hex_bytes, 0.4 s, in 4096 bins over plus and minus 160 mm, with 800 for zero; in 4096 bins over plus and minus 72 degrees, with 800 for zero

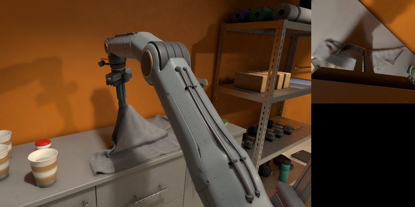R -149 291 960, 6 98 18, 49 -19 85, 5. Camera 1349, 1 28 96, 100 -3 0

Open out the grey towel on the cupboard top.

C4E6F375A71B8A65A9FFF
